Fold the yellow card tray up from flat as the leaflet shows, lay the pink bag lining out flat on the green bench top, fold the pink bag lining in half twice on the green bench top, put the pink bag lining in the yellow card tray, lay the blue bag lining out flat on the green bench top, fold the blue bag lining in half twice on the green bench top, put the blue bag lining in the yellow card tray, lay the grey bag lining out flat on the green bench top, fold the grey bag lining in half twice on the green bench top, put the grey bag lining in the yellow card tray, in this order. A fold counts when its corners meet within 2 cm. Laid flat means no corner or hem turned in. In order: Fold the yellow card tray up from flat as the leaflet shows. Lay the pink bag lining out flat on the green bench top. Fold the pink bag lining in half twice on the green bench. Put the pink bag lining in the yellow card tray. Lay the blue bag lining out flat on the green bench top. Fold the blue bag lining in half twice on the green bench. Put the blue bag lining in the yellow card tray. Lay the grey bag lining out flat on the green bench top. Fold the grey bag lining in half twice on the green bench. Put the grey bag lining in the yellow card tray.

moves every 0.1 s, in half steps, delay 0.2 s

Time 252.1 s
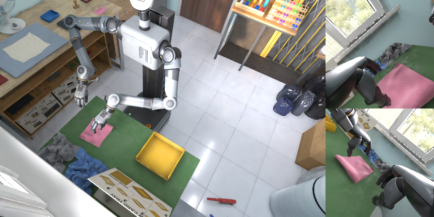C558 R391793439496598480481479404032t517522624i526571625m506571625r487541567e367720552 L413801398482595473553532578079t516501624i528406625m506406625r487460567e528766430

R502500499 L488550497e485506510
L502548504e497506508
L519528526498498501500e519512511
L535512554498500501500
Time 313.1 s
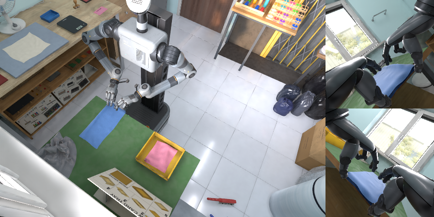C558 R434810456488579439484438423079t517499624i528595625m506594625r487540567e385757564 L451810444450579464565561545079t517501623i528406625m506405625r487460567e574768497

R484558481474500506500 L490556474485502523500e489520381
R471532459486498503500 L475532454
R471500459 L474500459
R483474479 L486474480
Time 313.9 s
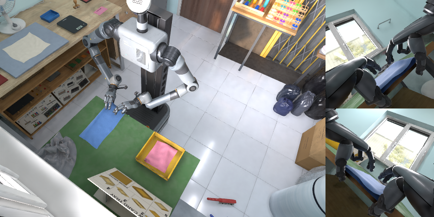C558 R429816449486567427487426434080t517499624i528595625m506594625r487540567e385760559 L447816438439567458555574538080t517502623i528406625m506405625r487460567e573771474

L500500500
R500498500
R501498502t499502500i500498500m500497500 Li500501500m500503500
R501498506t499508500i499493500m500492500 L505498502i499507500m500508500
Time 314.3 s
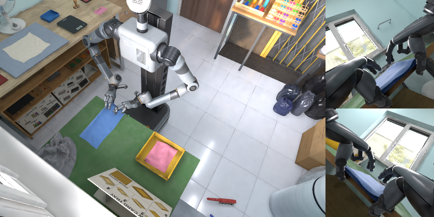C558 R429816449486567427487426434080t517499624i528595625m506594625r487540567e385760559 L447816438439567458555574538080t517502623i528406625m506405625r487460567e573771474

R501500511t500511500i499489500m500488500 L509498505i499510500m500512500
R501498515t500511500i499490500m500488500 L512498507i499510499m500512500
R501498515t500497500i499490500m500488500 L513500509i499510500m500512500
R501498515t500493500i499489500m500488500 L515500508i499511500m500512500
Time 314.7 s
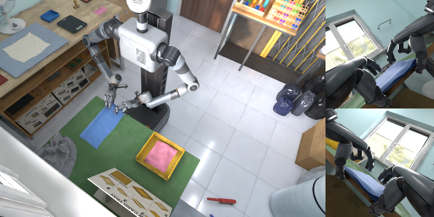C558 R429815451486567427487426434064t517506624i527586625m506585625r487540567e385759560 L449815438439567458555574538071t517501623i527413625m506415625r487460567e575770474

R503498514i499489500m500488500 L512498507i499512500m500512500
R503498514i499487500m500487500 L512498507i499512500m500512500
R500498513i499487500m500487500 L512498505i499513500m500513500
R500500509i499488500m500494500 L508498503i499512500m500506500
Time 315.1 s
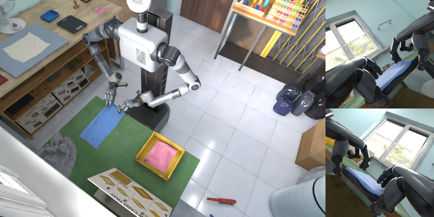C558 R430815454486567427487426434054t517502624i526573625m506571625r487540567e385758562 L452815440439567458555574538057t517501624i526426625m506429625r487460567e577768474

Rm500495500 L503500501i499506500m500506500
Rt500504500i500498499m500498499 Lt500497500i500502499m500502499
Rt500511500i500497498m500495498r500500498 Lt500490500i500503498m500505498r500500498
Rt500504500i500499500m500499500r500501500 Lt500495500i500502500m500501500r500500499
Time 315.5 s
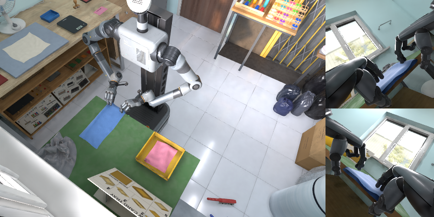C558 R430815456486567427487426434044t517501624i525561625m506561625r487540567e385758563 L453815441439567458555574538046t517501624i525438625m506439625r487460567e578768474

Rt500506499 Lt500492500r500500501
Rt500508500m500501501r500500501 Lt500490500r500500501
Rt500514500 Lt500485500
Rt500516500 Lt500484500
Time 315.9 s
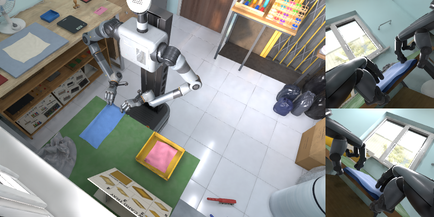C558 R430815456486567427487426434034t517509624i525560625m506559625r487541567e385758563 L453815441439567458555574538036t517493624i525440625m506440625r487460567e578768474

Rt500516500 Lt500484500
Rt500514500 Lt500486500
Rt500505499i500495499m500496499 Lt500496499i500503499m500503499
Rt501510497i499490497m500491497r500500497 Lt501491497i499509498m500508497r500500498
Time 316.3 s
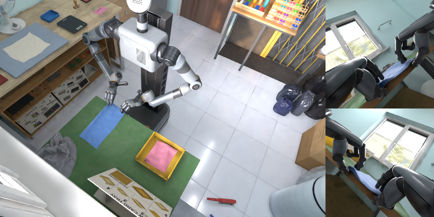C558 R430815456486567427487426434017t517526624i525559625m506559625r487540567e385758563 L453815441439567458555574538018t517474624i525440625m506440625r487460567e578768474

Rt502516494i499486496m500487495 Lt501485495i499513497m500512496r500500497
Rr500500497 Lt502483495i499512497m500511496
Rt501510497m500494498r500500497 Lt501489497i499506498m500506498r500500497
Rt500507498i500495498m500497499r500500497 Lt500494498i500505498m500502500r500500497
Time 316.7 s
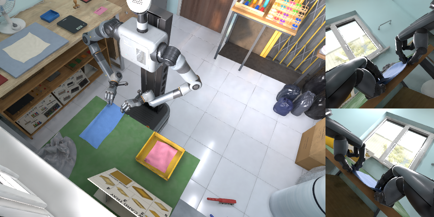C558 R430815456486567427487426434000t518535622i524551623m506551622r487540564e385758563 L453815441439567458555574538001t517466622i524448624m506449622r487460565e578768474

Rt501509497i499493498m500495499r500500497 Lt500498500i500503500m500499502
Rt501511497i499492498m500494498r500500497 Lm500500501r500499498
Rt501512497 Lt500497499i500504499
Rt501515495i499490497m500493497r500501497 Lt500496499i500504499m500502500r500499499
